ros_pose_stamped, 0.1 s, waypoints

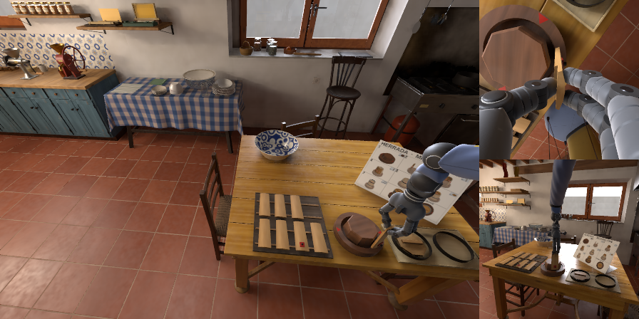R 747 -408 997, -6 -5 -100, -71 -71 7, 2, tips 0 -12 176, 15 13 178, -15 13 177. Base. Camera 136 20 1744, 70 27 -66, 35 -94 -1
pose: {position: {x: 0.7466, y: -0.4082, z: 0.9972}, orientation: {x: 0.923, y: -0.383, z: -0.018, w: 0.033}}
gripper: {position: 0.0024}
thumb: {thumb_x: 0.0000, thumb_y: -0.0118, thumb_z: 0.1759}
index: {index_x: 0.0152, index_y: 0.0129, index_z: 0.1777}
middle: {middle_x: -0.0152, middle_y: 0.0133, middle_z: 0.1775}
base: {forward: 0.0000, left: 0.0000, turn_left: 0.000}

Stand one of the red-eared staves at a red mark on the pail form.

pose: {position: {x: 0.7609, y: -0.4193, z: 0.9974}, orientation: {x: 0.960, y: -0.278, z: -0.013, w: 0.036}}
gripper: {position: 0.0000}
thumb: {thumb_x: 0.0000, thumb_y: 0.0052, thumb_z: 0.1680}
index: {index_x: 0.0152, index_y: -0.0019, index_z: 0.1714}
middle: {middle_x: -0.0152, middle_y: -0.0011, middle_z: 0.1717}
base: {forward: 0.0000, left: -0.0003, turn_left: -0.001}
